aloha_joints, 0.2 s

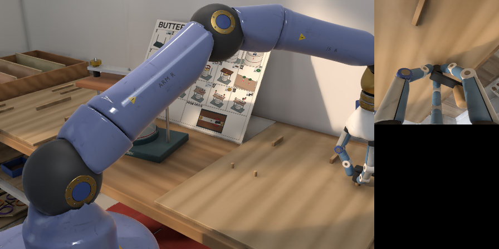R joints 8 55 -42 62 36 77 43, 581 -269 37, 0 5 -100, 2 -100 -5, 20, tips 0 -16 146, 15 9 146, -17 10 146. Torso joints 468. Base. Camera -228 -477 475, 71 59 -39, 64 -77 -1
[0.142, 0.952, -0.738, 1.077, 0.636, 1.347, 0.743, 0.14, 0.000, -0.016, 0.146, 0.015, 0.009, 0.146, -0.017, 0.010, 0.146, 0.468, 0.000, 0.000, 0.000]

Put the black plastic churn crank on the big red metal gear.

[0.123, 0.934, -0.754, 1.082, 0.616, 1.348, 0.756, 0.03, 0.000, -0.010, 0.144, 0.007, 0.002, 0.142, -0.010, 0.006, 0.143, 0.468, 0.000, 0.000, 0.000]
